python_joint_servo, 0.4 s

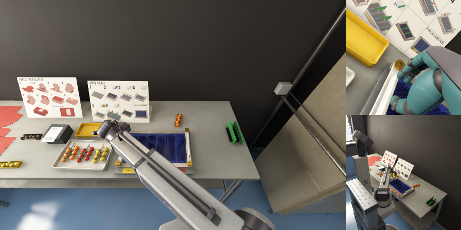R joints -50 86 137 -32 -65 60, 553 488 112, 0 0 -100, 100 -3 0, 32, tips 15 24 122, 23 71 123, 7 71 123, -8 31 78, -18 32 71. Torso joints 701. Base. Head 1 46. Camera 34 175 832, 70 2 -72, 3 -100 0
arm.servo_j([-0.880, 1.509, 0.137, -0.552, -1.137, 1.047])
arm.gripper.move(0.032)
arm.move_thumb(0.015, 0.024, 0.122)
arm.move_index(0.023, 0.071, 0.123)
arm.move_middle(0.007, 0.071, 0.123)
arm.move_ring(-0.008, 0.031, 0.078)
arm.move_little(-0.018, 0.032, 0.071)
torso.move(0.701)
base.move(0.000, 0.000, 0.000)
head.move(0.025, 0.800)

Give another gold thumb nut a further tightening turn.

arm.servo_j([-0.866, 1.504, 0.102, -0.423, -0.984, 0.746])
arm.move_index(0.024, 0.071, 0.123)
arm.move_ring(-0.008, 0.032, 0.077)
arm.move_little(-0.018, 0.033, 0.071)
head.move(0.027, 0.800)
